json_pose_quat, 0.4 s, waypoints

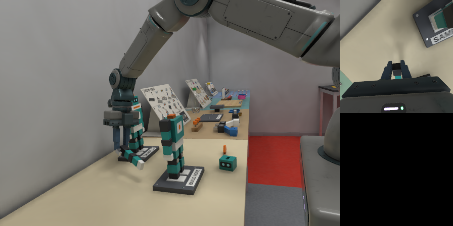R 691 0 102, 5 17 -99, -29 -94 -17, 23. Base. Camera 193 519 321, 49 -85 -17, -87 -48 -9
{"arm": {"position": [0.691, 0.000, 0.102], "rotation": [0.086, -0.985, 0.150, -0.010], "gripper": 0.023}, "base": [0.000, 0.000, 0.000]}

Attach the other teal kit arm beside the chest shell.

{"arm": {"position": [0.658, -0.028, 0.163], "rotation": [0.112, -0.966, 0.064, -0.223], "gripper": 0.013}}
